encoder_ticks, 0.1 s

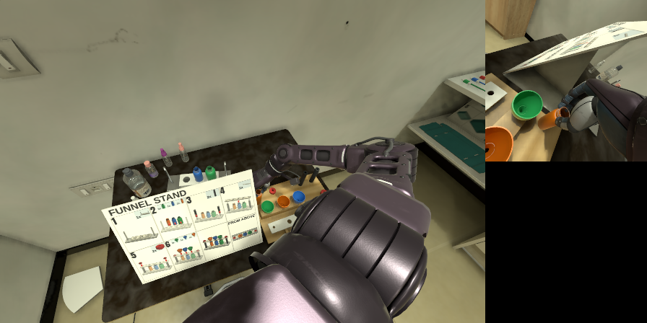R joints -9 69 -25 93 108 -44 -81, 323 -334 96, 0 0 -100, 41 91 0, 14, tips 12 24 104, 20 49 106, 6 53 105, -8 34 52, -17 33 48. Torso joints 780. Base. Head -42 52. Camera 105 -54 744, 45 -41 -79, -68 -74 0
1947,2838,1768,3101,3274,1545,1129,14,12,24,104,20,49,106,6,53,105,-8,34,52,-17,33,48,780,0,0,2048,1565,2644

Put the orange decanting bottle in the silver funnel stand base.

1937,2862,1779,3124,3285,1547,1142,0,14,36,101,19,42,104,5,46,103,-8,34,50,-17,32,46,780,0,0,2048,1566,2644
